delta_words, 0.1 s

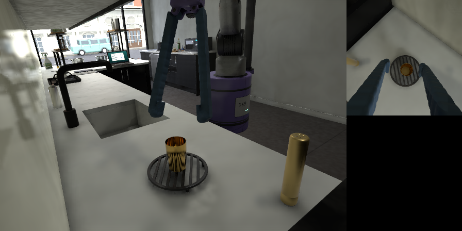R 3 189 505, -14 94 -30, -91 0 42, 108. Camera 383, -2 36 93, 100 7 0

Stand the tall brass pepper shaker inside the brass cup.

R right 37 up 23 near 18 ccw 3
